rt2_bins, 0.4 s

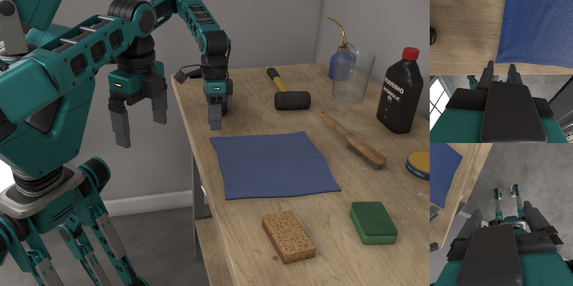R 346 26 1079, 0 0 -100, 0 -100 0, 94. L 310 336 934, 9 -11 -99, 64 -76 14, 34. Camera 843 -490 1486, -46 71 -53, 84 54 1

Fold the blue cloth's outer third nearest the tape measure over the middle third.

0 128 128 128 128 128 128 0 127 129 105 128 128 130 164
